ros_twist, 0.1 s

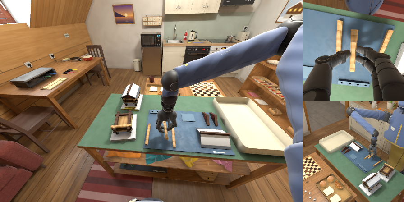R 533 -92 904, 0 0 -100, -5 100 0, 13, tips 0 -19 176, 15 16 178, -15 17 178. Base. Camera 141 -31 1479, 76 5 -65, 4 -100 -2

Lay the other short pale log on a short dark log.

twist: {linear: {x: 0.048, y: 0.116, z: 0.059}, angular: {x: 0.01, y: 0.05, z: 0.69}}
gripper: {position: 0.000}
thumb: {thumb_x: 0.000, thumb_y: 0.000, thumb_z: 0.000}
index: {index_x: 0.000, index_y: 0.000, index_z: 0.000}
middle: {middle_x: 0.000, middle_y: 0.000, middle_z: 0.000}
cmd_vel: {linear: {x: 0.000, y: 0.000}, angular: {z: 0.00}}
